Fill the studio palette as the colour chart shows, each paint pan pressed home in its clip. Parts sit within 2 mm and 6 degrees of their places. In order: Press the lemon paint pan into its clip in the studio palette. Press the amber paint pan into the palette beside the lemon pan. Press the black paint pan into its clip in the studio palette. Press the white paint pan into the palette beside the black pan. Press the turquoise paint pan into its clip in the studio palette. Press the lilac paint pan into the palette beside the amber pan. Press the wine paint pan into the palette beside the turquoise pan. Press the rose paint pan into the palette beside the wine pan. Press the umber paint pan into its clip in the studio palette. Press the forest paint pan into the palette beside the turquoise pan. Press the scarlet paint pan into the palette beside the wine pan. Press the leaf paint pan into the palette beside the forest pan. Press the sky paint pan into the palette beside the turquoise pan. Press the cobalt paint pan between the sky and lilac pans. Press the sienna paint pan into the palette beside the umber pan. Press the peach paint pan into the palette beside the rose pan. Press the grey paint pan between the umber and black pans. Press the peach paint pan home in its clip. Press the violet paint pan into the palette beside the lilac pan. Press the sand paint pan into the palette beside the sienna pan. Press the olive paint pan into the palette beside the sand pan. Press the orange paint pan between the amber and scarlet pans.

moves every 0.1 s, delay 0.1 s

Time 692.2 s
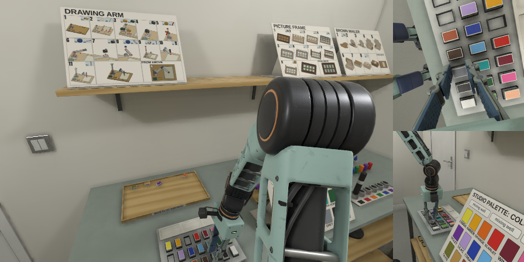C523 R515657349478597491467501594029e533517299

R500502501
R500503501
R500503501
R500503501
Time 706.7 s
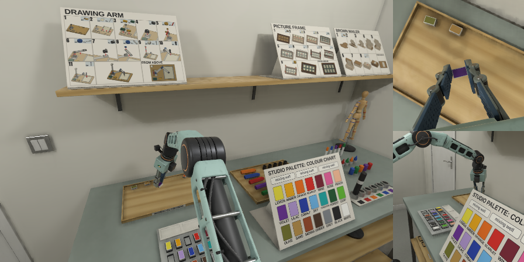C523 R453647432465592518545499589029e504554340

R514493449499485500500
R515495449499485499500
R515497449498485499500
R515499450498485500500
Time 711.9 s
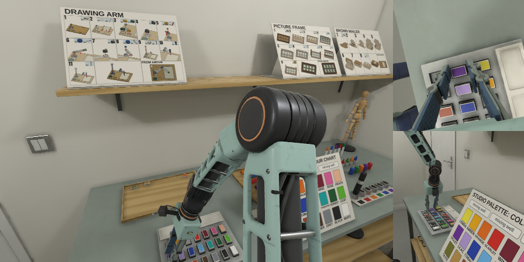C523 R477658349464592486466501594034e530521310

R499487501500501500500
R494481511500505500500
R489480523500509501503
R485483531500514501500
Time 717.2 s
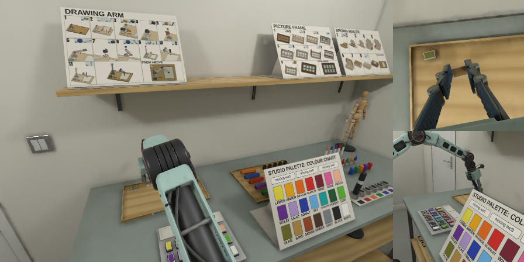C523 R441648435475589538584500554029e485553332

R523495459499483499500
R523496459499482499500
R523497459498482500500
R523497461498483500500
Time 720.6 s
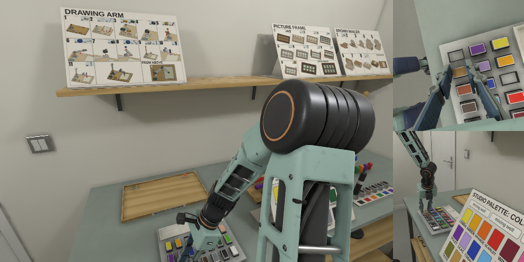C523 R489657340459590485466500594029e536518302

R500502501
R500502500
R500503500
R500503500
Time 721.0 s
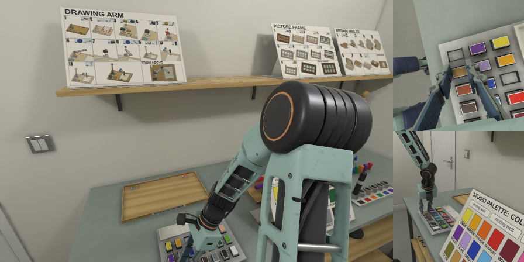C523 R489658340459590485466501594029e537519303

R500504500
R500505500
R500506500
R500507500
hold
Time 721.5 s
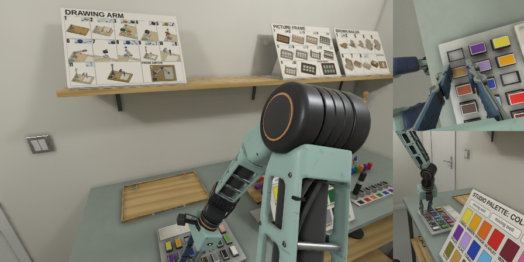C523 R489658341459590485466500594029e537519304

hold
R500505500
R501503500
R501501500
R501500500
hold
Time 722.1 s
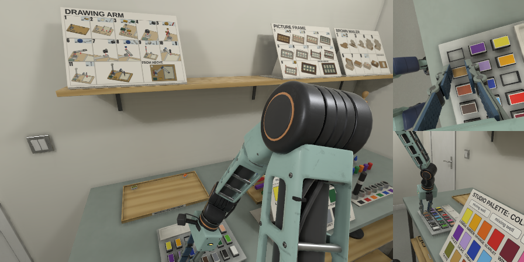C523 R490658340459590485466500594029e537519303

hold
hold
R501499500500500500514
R501499500500500500505
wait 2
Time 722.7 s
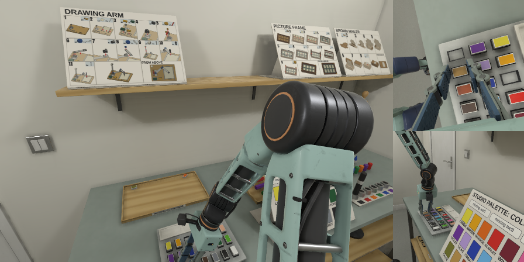C523 R490658340459590485466500594035e537519303

hold
hold
R499495500
R497488503
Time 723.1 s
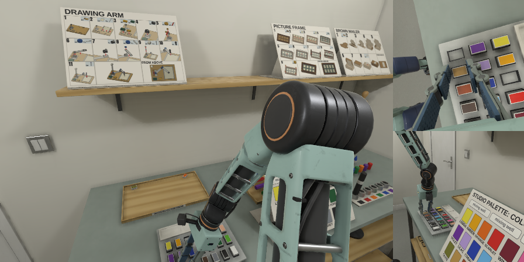C523 R490657340459590485466500594034e537519303

R491482512500504500500
R483480523500508500503
R477483531500512500500
R473488537500515501504
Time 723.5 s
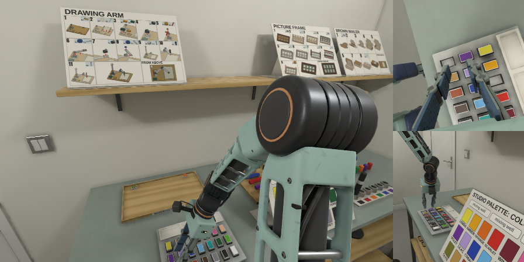C523 R484649347458590489474500597037e534517299

R471492539500517501500
R470493539500517501500
R470495538501517500500
R470497540501517500500
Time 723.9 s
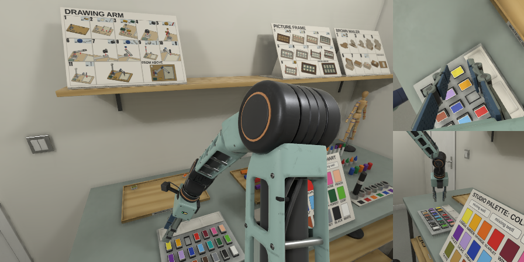C523 R472646365456590499499501600039e529519305

R469497541501518501500
R469496541501518501500
R468497541501517501500
R468499541501517501500
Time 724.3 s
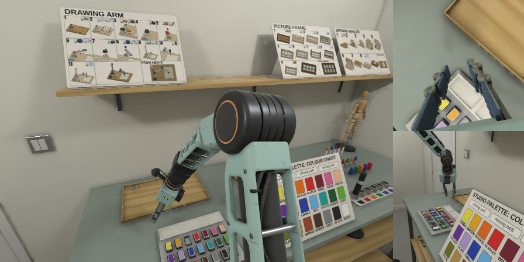C523 R459644383457590510525501597039e521523312

R469500540501517500500
R469500539501517500500
R469501541501518500500
R470502542501518500500
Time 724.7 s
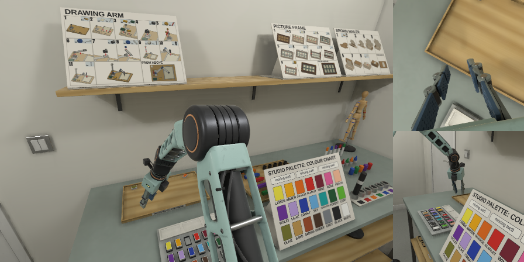C523 R446644401461590521549501587039e509529319

R469502542501517501500
R470503541502517501500
R471503541502518500500
R471504541501518500500
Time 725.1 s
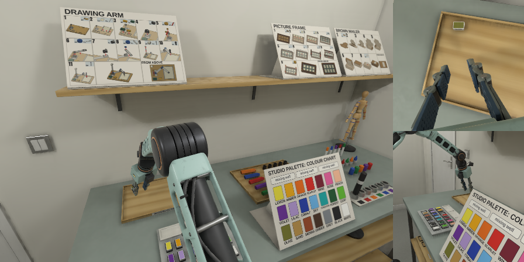C523 R433645419468590530570501571039e492540324

R471506542501517500500
R473508540501516500500
R476513534502512501500
R480518528502507501500
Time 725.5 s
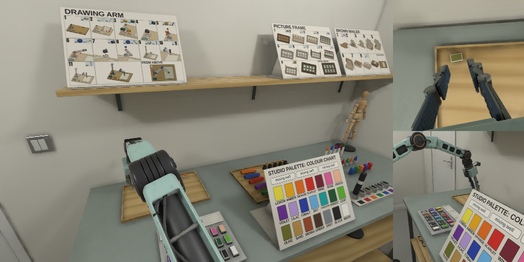C523 R421648436476590537585501552039e477561331

R488519518
R496517508
R500512503
R501509501
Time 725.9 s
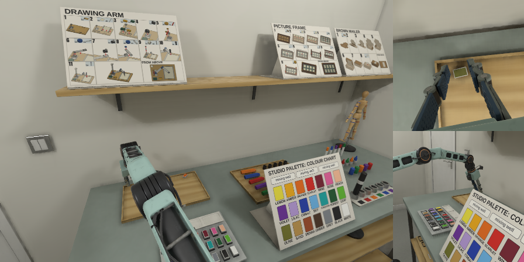C523 R416655442477589539587501549039e474580337

R500508501
R500506500
R500504500
hold
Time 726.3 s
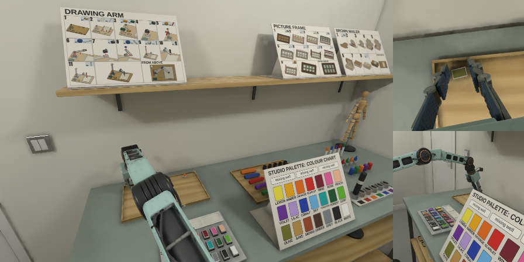C523 R417659443477589539587501549039e474581337

hold
R500501499500500500497
R501501499500500500485
R500501499
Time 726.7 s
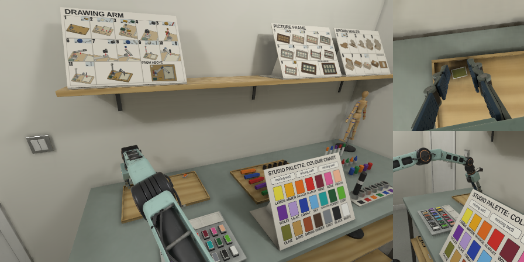C523 R417659442477589539587501549036e474581337

hold
hold
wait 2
R500495500500500500490
R502488498
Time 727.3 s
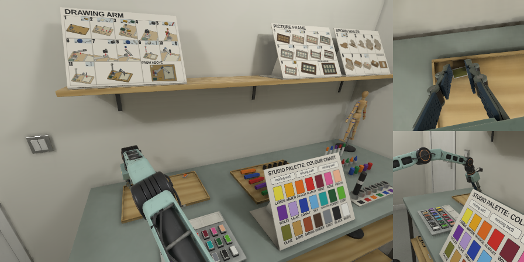C523 R417659442477589539587501549029e474580337

R508480489500497500500
R515478478500493500500
R522481468500488500500e515440481
R526488462499484499500e524446482
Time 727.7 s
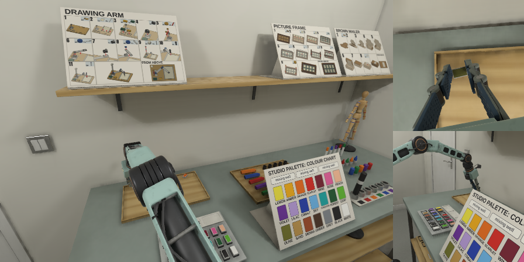C523 R421651436474588539583501555029e476566333

R528492459499483499500
R527493458498483499500
R527495457498483499500
R527497457498483499500
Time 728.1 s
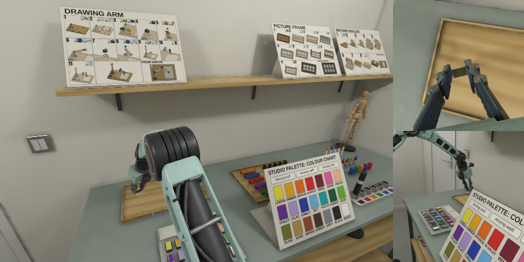C523 R432646418465589531567500574029e489543325

R526497458498482500500
R525497458498482500500
R527497457499483499500
R527497457499483499500
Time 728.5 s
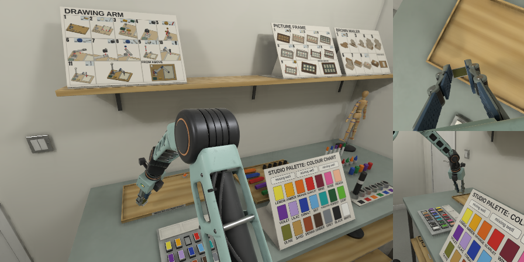C523 R443645399459589521545500589029e505531320

R527498457498482500500
R527499458498482500500
R527498459498483500500
R527498459499483500500
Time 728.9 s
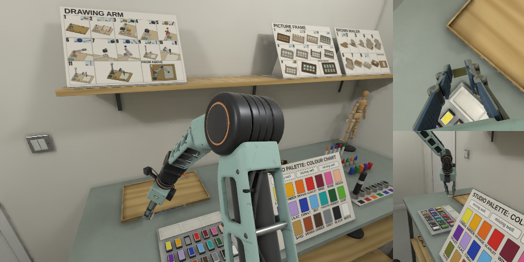C523 R454643380456589510521499598029e518523313

R527500459499482500500
R527501459498482500500
R527503459498483500500
R528505459499483500500
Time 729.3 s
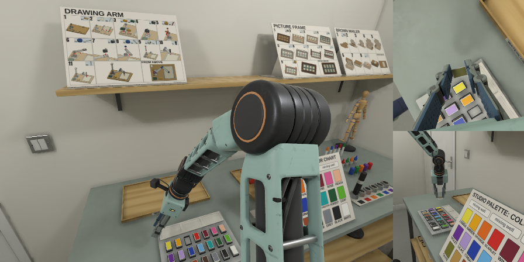C523 R465643361455589498494500600029e527519305

R527507459499482500500e505494487
R525509460499483499500e503495489
R522514465499488499500
R518519472499493500500
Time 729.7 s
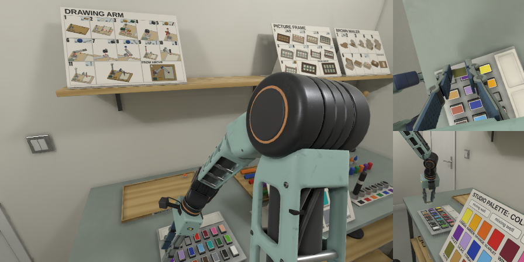C523 R476647343457589487470500595029e530516298

R511518485
R504514495
R501509499499500499500
R500506500
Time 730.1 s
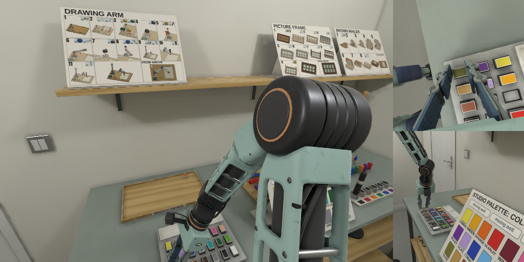C523 R480654337457589484466500594029e533517300

R500504501
hold
hold
hold
R501501499
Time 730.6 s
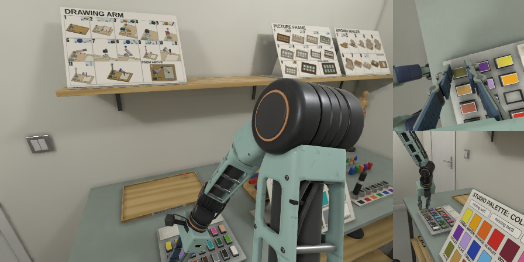C523 R480655337458589484466501594029e534518302

R501502499
R501503499
R500502500
R500502500
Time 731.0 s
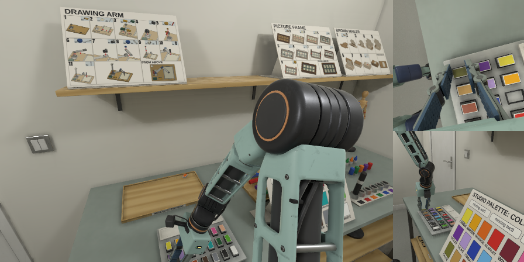C523 R481656337458589484466501594029e534518303

R500502501
R500503500
R500503500
R500503500
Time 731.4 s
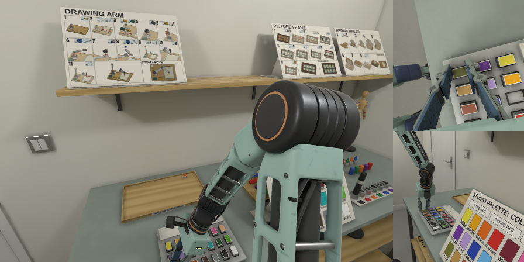C523 R481657337458589484466501594029e534519304

R500503500
R500504500
R500505500
R500506500
R500507500
hold
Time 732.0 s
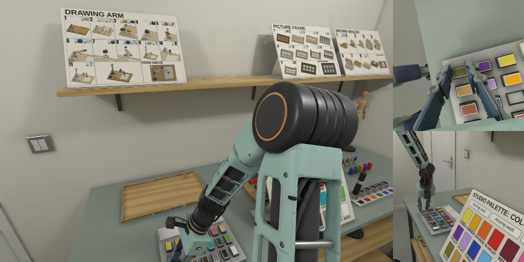C523 R480658337457589484466501594029e534519305

hold
R500505500
R500503500
R500501500
R500500500
hold
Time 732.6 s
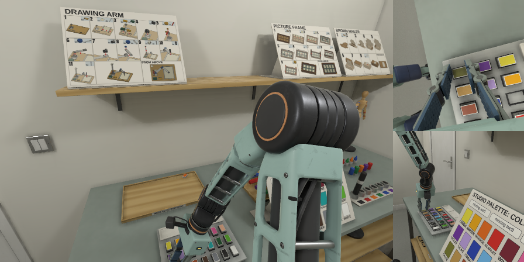C523 R481658337457589484466501594029e535519304

hold
hold
R501499500500500500514
R501499500500500500505
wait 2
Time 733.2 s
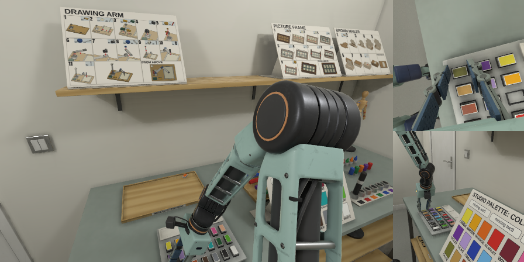C523 R481657337457589484466501594035e535519304

hold
hold
R500494501
R500488503
R499483511501504500500
